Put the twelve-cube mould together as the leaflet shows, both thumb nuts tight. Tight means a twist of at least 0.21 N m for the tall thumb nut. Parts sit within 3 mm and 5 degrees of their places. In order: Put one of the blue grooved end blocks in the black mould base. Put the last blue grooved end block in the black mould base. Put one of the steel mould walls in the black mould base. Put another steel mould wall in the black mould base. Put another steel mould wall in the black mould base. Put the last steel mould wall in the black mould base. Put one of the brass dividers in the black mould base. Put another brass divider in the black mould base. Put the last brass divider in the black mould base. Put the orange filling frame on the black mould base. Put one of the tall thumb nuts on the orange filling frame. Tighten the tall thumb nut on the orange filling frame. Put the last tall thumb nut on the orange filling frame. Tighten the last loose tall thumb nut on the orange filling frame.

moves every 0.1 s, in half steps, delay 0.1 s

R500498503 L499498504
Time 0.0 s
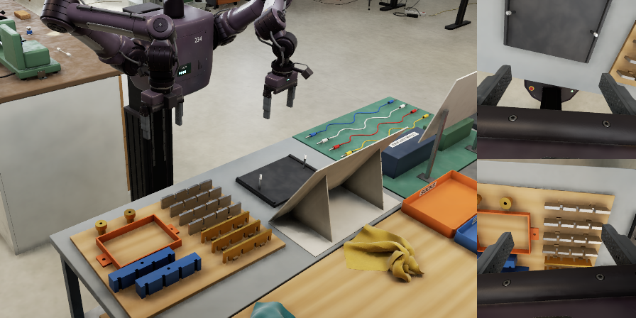C531 R458676569500600500566500575110e387601594 L543678611500600500434500425110e540605686

R499494504 L499494504
R499482504e504482499 L500484503e497488494
R499468504e506466497 L500468503e500470494
R500456503e506456497 L499456504e499460496
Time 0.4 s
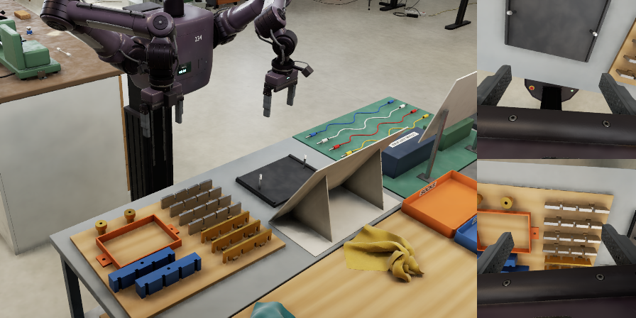C531 R458673569500600500566500575110e387599595 L544675611500600500434500425110e540604686

R499448504e507454501 L500448506e494458494
R499446504e507454501 L500448506e494458494
R500454503e507456498 L499456504e497460494
R500458503e507456498 L499460504e497462494
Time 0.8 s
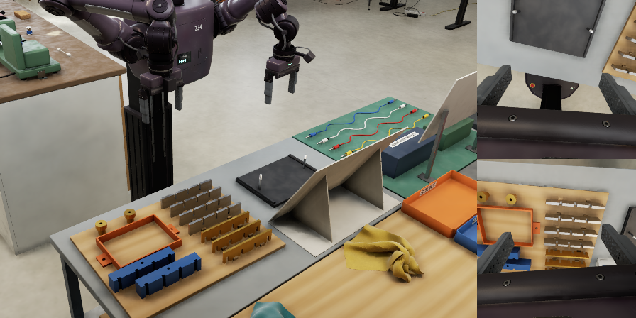C531 R458661569500600500566500575110e387587595 L543663611500600500434500425110e539592686

R500460503e506458497 L500460503e497462494
R500458503e506458497 L500458503e497462494
R499458504e506458497 L499460504e497462494
R499460504e506460497 L499462504e500464494
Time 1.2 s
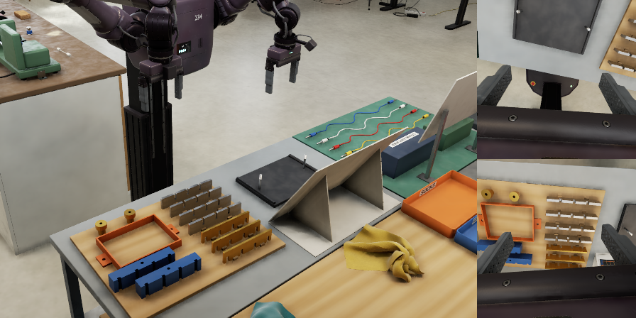C531 R458652569500600500566500575110e387578595 L543654611500600500434500425110e539583686

R499468504e506462494 L499468504e503466494
R500482503e506474494 L500482503e503480494
Le500496494
hold
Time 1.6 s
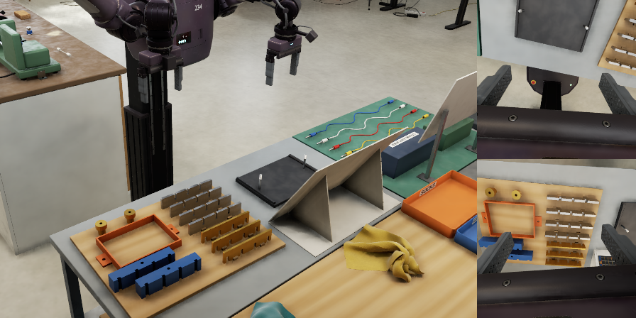C531 R458648569500600500566500575110e387573594 L543650611500600500434500425110e540578686

hold
hold
hold
B500499504
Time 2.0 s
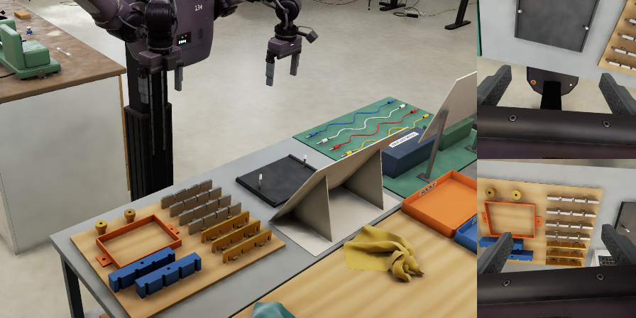C531 R458648568500600500566500575110e387573594 L544650611500600500434500425110e540578686

B500495516
B499490531
R500500503 B499485545
B499481556
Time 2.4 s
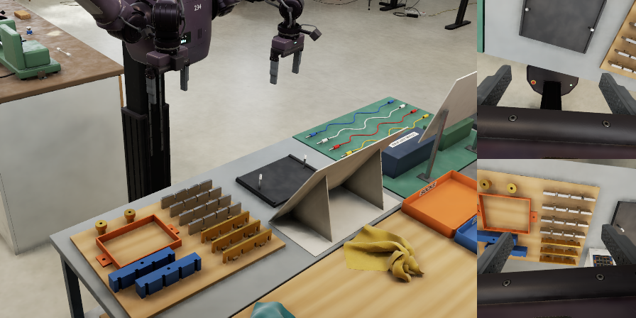C531 R464648568500600500561500579110e391573590 L547650616500600500439500421110e539578689

B499478564
B499477569
B499477570
B499479566
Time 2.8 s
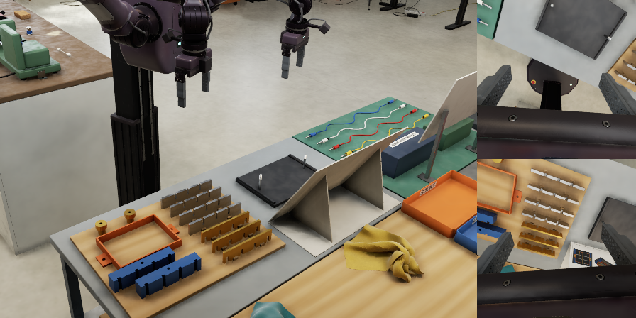C531 R482649567500600501544500590110e405573575 L554650630500600500456500410110e532578700

B499481559
B499484549
B499488537
B500493523
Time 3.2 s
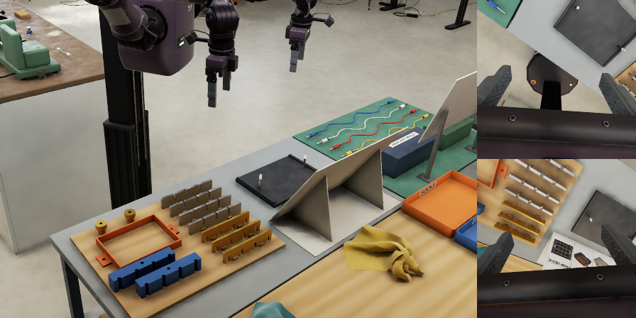C531 R500648570500600500527500596110e425573563 L559650645500600500473500404110e523578711

L496498504
hold
hold
hold
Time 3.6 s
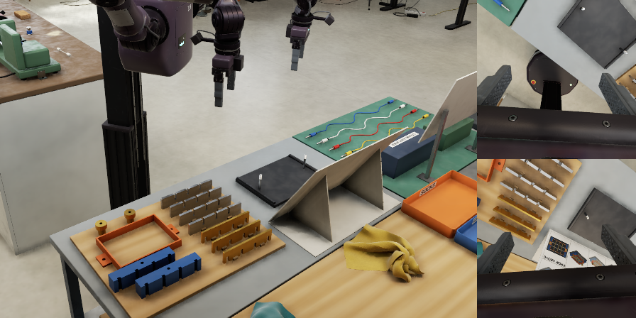C531 R501648571500600500526500597110e426573562 L559650647500600500474500403110e522578712

hold
hold
hold
hold
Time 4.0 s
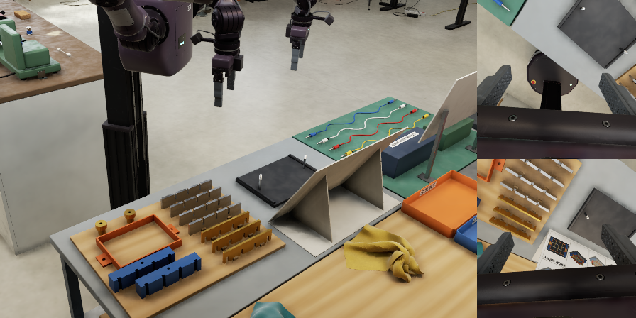C531 R501648570500600500526500597110e426573562 L559650646500600500474500403110e522578712

hold
hold
R497498500
R497496492500500497500
R498496484501500496500
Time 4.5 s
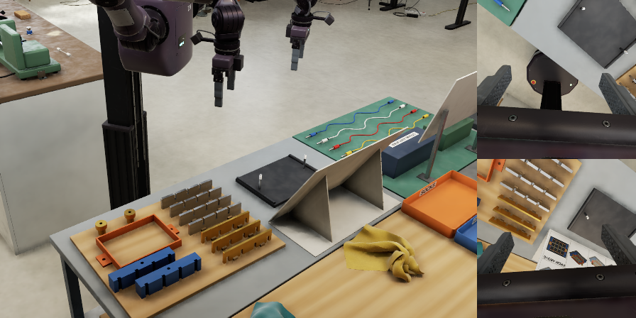C531 R501648570500600500526500597110e426573562 L559650647500600500474500403110e522578712

R498494476501500496500
R497492466501500493500e489502500
R497492458501500490500e480504500
R494494449501500490500e479510496
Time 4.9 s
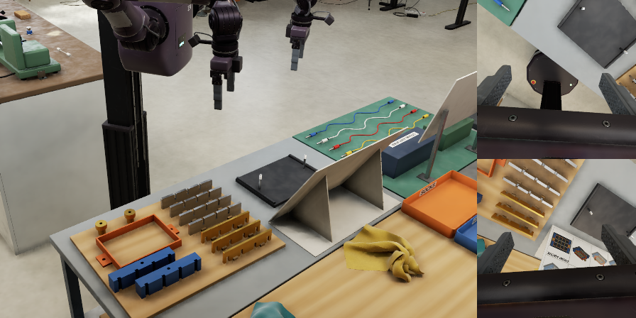C531 R501648564504600502526498597110e423574561 L559650646500600500474500403110e522578712

R489494442501498490500e477514495
R485496435500498489500e474518495
R482502430500498489500e473522493
R478506425498498487500e472524492
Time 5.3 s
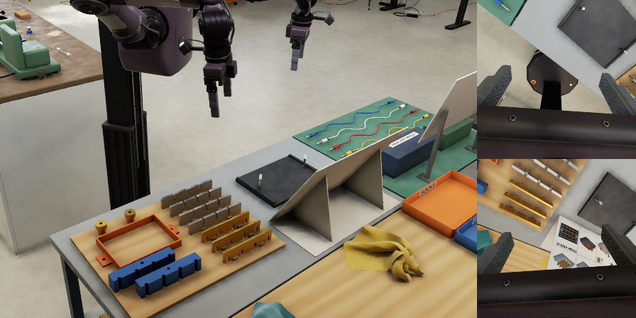C531 R499647551512599503524494597110e416578560 L559650647500600500474500403110e522578712

R472512423498498487500
R466520420500496489500
R461528420498494490500e476538488
R456536421497492492500e474544486
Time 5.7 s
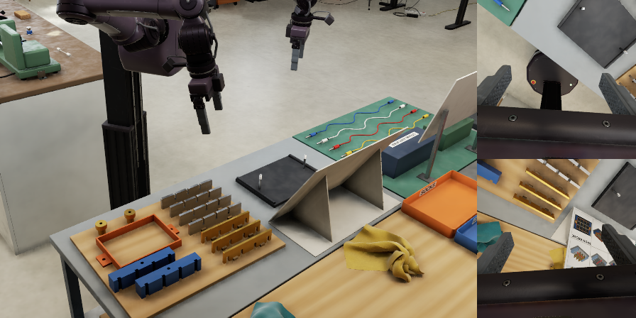C531 R493650533521598504521492597110e409584559 L559650647500600500474500403110e522578712

R452546426497492492500e479544488
R451556430496490493500e481546488
R451564439496488496500e490550485
R451570447497486497500e494554483
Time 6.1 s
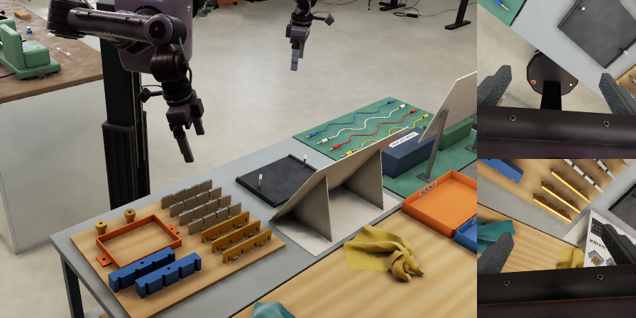C531 R482662514528596504512492599110e402597556 L559650646500600500474500403110e522578712

R453576451496484499500e498550484
R454580458496482501500e504550484
R456582465494480503500e511550483
R460580472493478504500e511546486
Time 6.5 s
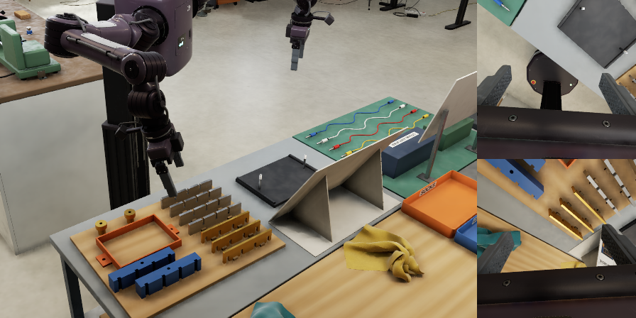C531 R472680503527596506499494600110e401608553 L559650647500600500474500403110e522578712

R461578477493476507500e517540486
R464574479493474507500e520540486
R467568482493474507500e521536487
R469560483493474510500e525532485
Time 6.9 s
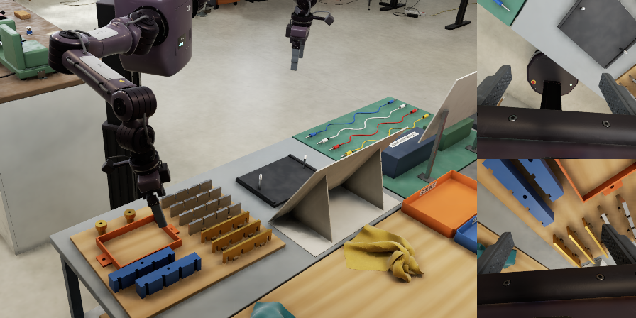C531 R465696498522597506483497598110e403614551 L559650647500600500474500403110e522578712

R470554485493474510500e527528487
R473546485493474510500e528520488
R472540486492476511500e527518490
R474532486493476510500e527516490
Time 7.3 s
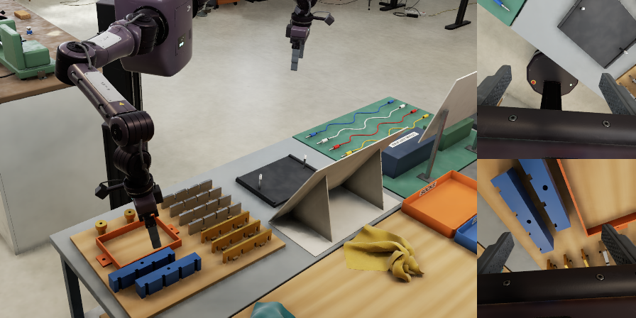C531 R459708494514599506463500593110e407619549 L559650647500600500474500403110e522578712

R477524486493478510500e527512493
R477520486493480510500e524510493
R481514488494484509500e524508495
R484508490496486507500
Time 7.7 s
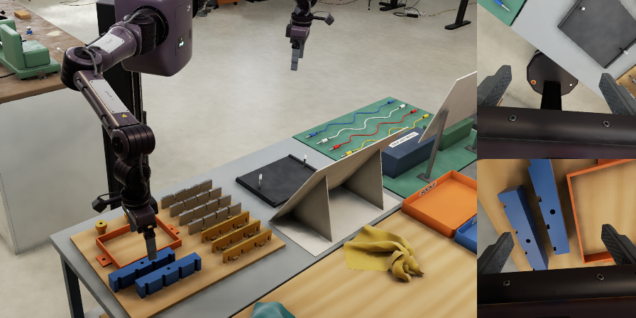C531 R453715490505600503448500585110e411622548 L559650647500600500474500403110e522578713

R486506492497488506500
R489504495496492504500
R493500496497494503500
R494498500
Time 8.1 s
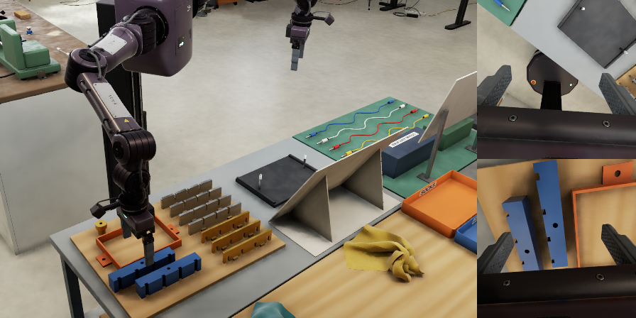C531 R451717488500600500440500580110e413623547 L559650647500600500474500403110e522578712

hold
hold
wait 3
R497496506
hold
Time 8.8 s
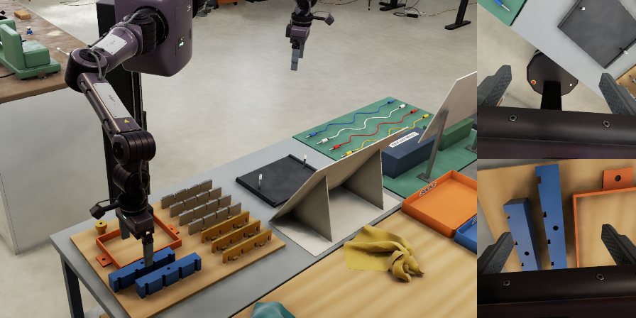C531 R450717487500600500439500579110e413623547 L559650647500600500474500403110e522578712

R499496504
R499496504
hold
R499498504500500500460
R501506504500500500460
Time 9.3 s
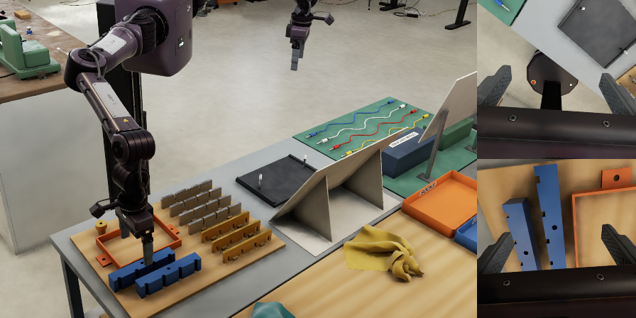C531 R450717488500600500439500579110e413623547 L559650647500600500474500403110e522578712

R503512506500500500460
R504514507
R503514506500498500460
R503514503497498500460
